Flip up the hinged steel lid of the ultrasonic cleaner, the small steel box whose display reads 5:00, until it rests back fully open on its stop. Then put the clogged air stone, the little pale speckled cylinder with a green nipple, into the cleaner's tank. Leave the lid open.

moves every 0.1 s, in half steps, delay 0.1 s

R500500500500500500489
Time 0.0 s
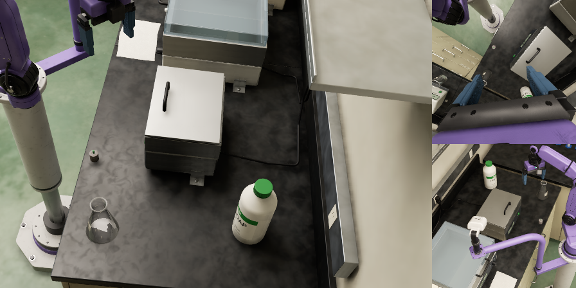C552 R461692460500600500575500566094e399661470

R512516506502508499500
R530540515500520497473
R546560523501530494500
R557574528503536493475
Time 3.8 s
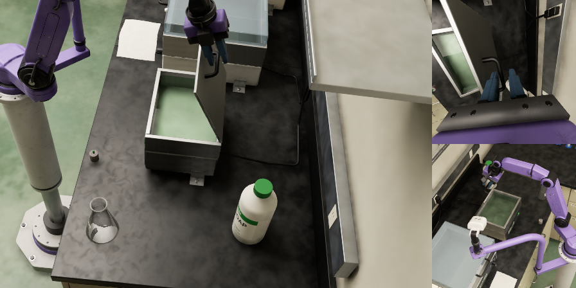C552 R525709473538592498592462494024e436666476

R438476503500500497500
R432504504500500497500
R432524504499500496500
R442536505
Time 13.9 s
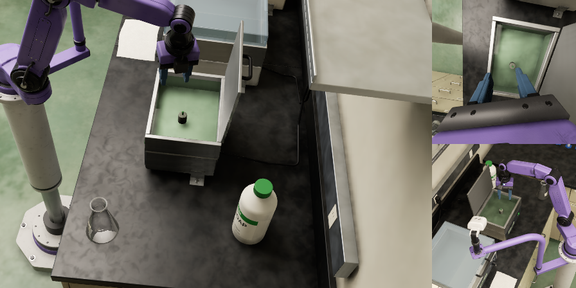C552 R498729473495599516596500529050e434666471

hold
hold
hold
hold
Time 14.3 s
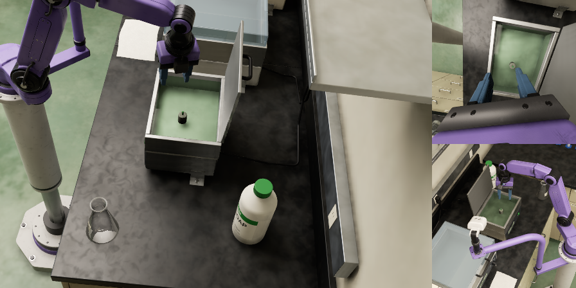C552 R498729473495599517596500529050e434666471

hold
hold
hold
hold
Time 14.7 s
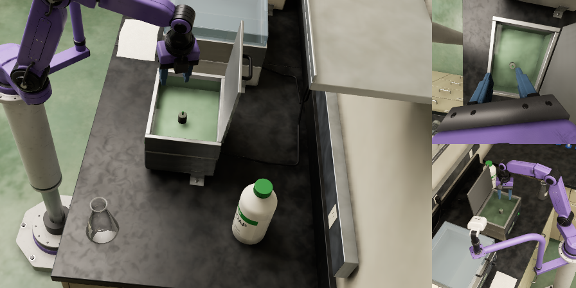C552 R498729473495599517596500529050e434666471

done
